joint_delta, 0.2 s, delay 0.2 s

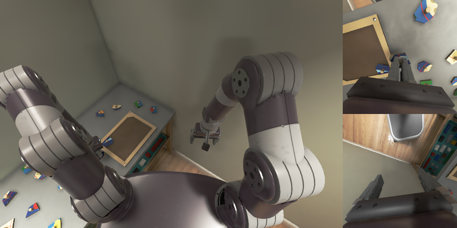R joints -14 13 31 121 0 14 14, 328 -123 923, 0 0 -100, 0 100 0, 94. L joints 44 36 26 119 4 0 -13, 264 385 835, 0 0 -100, -57 82 0, 11. Torso joints 734. Base. Camera 13 5 1598, 56 3 -83, 6 -100 0

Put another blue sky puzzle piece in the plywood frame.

R500499500501502500498500 L352578458343460622606489 B500500500
